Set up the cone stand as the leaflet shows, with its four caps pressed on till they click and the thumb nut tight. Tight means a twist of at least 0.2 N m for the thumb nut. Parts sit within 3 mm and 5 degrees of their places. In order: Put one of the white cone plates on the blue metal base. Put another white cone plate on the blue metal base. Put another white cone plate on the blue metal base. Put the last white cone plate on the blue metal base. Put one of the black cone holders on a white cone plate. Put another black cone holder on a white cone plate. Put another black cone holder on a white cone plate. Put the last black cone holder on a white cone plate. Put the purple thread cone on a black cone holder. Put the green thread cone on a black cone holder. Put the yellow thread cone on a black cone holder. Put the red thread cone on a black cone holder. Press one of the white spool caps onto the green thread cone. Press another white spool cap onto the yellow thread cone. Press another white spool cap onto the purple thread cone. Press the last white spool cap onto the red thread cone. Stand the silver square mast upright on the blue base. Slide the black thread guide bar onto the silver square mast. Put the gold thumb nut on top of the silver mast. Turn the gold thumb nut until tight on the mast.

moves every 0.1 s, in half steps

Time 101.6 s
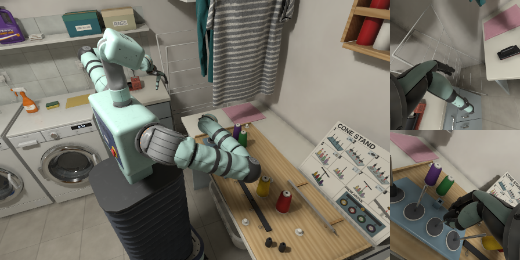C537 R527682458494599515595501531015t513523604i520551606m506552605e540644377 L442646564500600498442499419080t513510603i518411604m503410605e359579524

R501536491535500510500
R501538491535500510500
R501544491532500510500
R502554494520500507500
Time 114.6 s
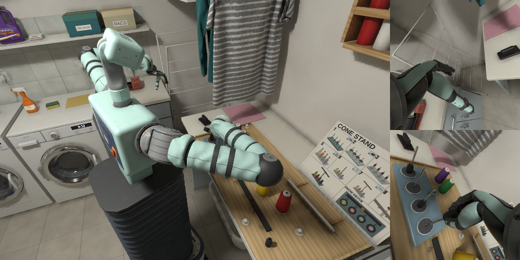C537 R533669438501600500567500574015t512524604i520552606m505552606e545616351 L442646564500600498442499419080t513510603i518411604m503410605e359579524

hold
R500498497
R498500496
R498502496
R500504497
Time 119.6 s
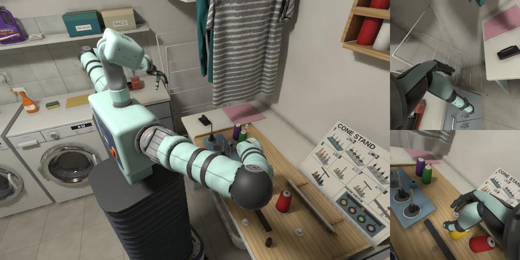C537 R550670409481596522582503557035t513516605i520563606m505563605e526595322 L442646564500600498442499419080t513510603i518411604m503410605e359579525

R536534415487520493500
R530534413487522493500
R524534411487522493500
R516536408486522492500
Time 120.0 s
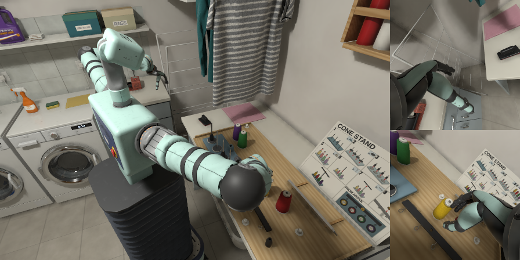C537 R556678389488598515590504543035t513516605i520563606m505563605e520589318 L442646564500600498442499419080t513510603i518411604m503410605e359579525

R512534408486522492500
R506532409487520493500
R502532408487520493500
R498532407487520493500
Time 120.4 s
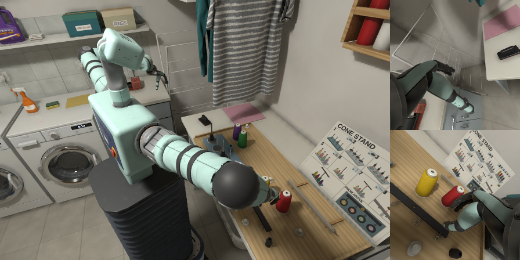C537 R558686371494600508595503530035t513516605i520563606m505563605e517586317 L442646564500600498442499419080t513510603i518411604m503410605e359579525

R496534409489518495500
R496532413491516496500
R495528420491514496500
R497522436493510495500
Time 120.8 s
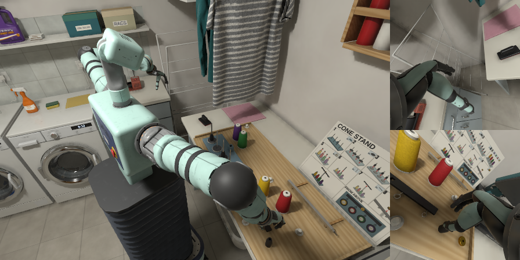C537 R558693352498600502598501517035t513516605i520563606m505563605e515585316 L442646564500600499442499419080t513510603i518411604m503410605e359579525

R498516452495508497500
R499506474
hold
hold
hold
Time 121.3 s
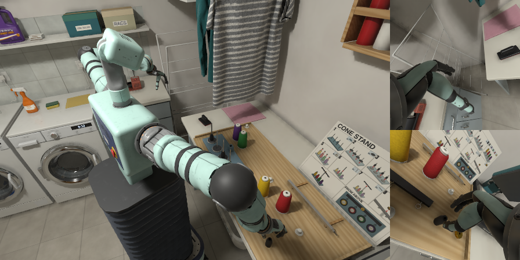C537 R557696346500600500599500514035t513516605i520563606m505563605e515586316 L442646564500600499442499419080t513510603i518411604m503410605e359579525

hold
hold
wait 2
R497514500
R498530499
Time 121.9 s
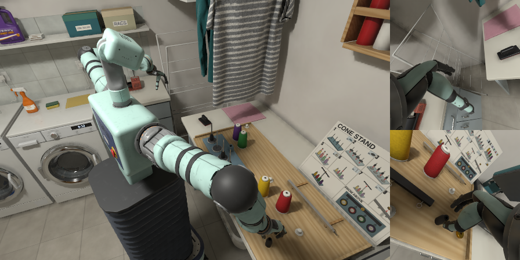C537 R557698346500600499599500514035t513516605i520563606m505563605e516587316 L442646564500600499442499419080t513510603i518411604m503410605e359579525

R498542499
R500546497
R501538498
R500526500
